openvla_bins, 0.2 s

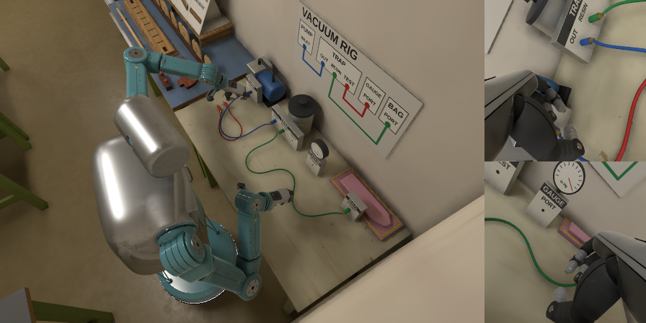R 142 157 1152, 17 44 88, 90 -43 4, 14, tips 17 26 106, 17 68 108, 6 43 74. L -21 -285 1417, 6 31 95, -100 5 4, 13, tips 17 -27 106, 18 -67 108, 6 -43 74. Base. Camera 1179, -6 -49 -87

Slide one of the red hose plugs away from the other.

128 128 128 128 128 128 37 128 128 128 128 128 128 128 128 128 120 116 135 127 120 114 34 128 128 128 128 128 128 128 128 128 128 128 128
